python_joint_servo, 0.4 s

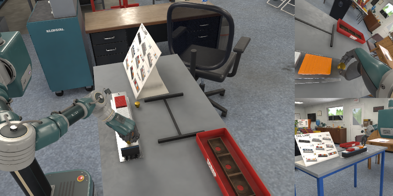R joints 90 62 -110 122 40 -70 92, 504 -213 94, 1 0 -100, 96 -29 0, 19, tips 16 31 124, 24 65 125, 7 65 124, -10 42 56, -22 42 51. Torso joints 731. Base. Camera 548 -891 828, 5 78 -62, 99 -11 -5
arm.servo_j([1.570, 1.075, -1.915, 2.132, 0.697, -1.226, 1.602])
arm.gripper.move(0.019)
arm.move_thumb(0.016, 0.031, 0.124)
arm.move_index(0.024, 0.065, 0.125)
arm.move_middle(0.007, 0.065, 0.124)
arm.move_ring(-0.010, 0.042, 0.056)
arm.move_little(-0.022, 0.042, 0.051)
torso.move(0.731)
base.move(0.000, 0.000, 0.000)

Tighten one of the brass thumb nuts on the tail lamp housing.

arm.servo_j([1.504, 0.784, -1.794, 1.913, 0.995, -1.814, 2.396])
arm.gripper.move(0.004)
arm.move_thumb(0.020, 0.063, 0.110)
arm.move_index(0.021, 0.050, 0.120)
arm.move_middle(0.006, 0.050, 0.118)
arm.move_ring(-0.011, 0.043, 0.056)
arm.move_little(-0.021, 0.041, 0.052)
torso.move(0.728)
